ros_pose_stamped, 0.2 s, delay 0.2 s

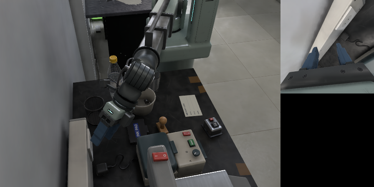R 462 759 220, 55 23 -80, -55 -63 -55, 53. Camera 430 1193 818, -13 -70 -70, -98 18 0
pose: {position: {x: 0.4625, y: 0.7595, z: 0.2202}, orientation: {x: -0.874, y: 0.370, z: -0.221, w: 0.224}}
gripper: {position: 0.0527}

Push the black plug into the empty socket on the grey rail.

pose: {position: {x: 0.4584, y: 0.7507, z: 0.1347}, orientation: {x: -0.923, y: 0.057, z: -0.352, w: 0.142}}
